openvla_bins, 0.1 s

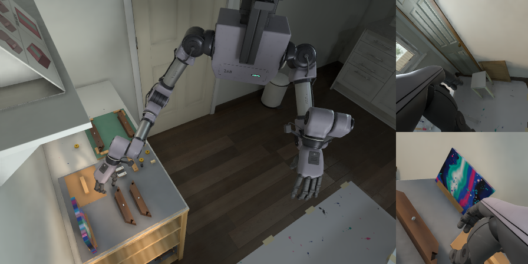R -418 255 1154, -12 68 72, -61 53 -60, 41, tips 15 19 124, 23 75 125, 5 75 126, -11 40 66, -27 38 59. L 329 166 844, -8 67 73, 14 -72 68, 96, tips 15 12 123, 26 -105 124, 5 -106 125, -16 -106 122, -40 -102 103. Base. Camera 1142, 8 -67 -73

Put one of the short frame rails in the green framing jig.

136 133 123 127 135 135 137 128 127 128 128 129 128 128 129 128 128 128 128 128 128 128 128 128 128 128 128 128 255 128 128 128 128 128 128 128 128 128 128 128 128 128 128 128 128 128 128
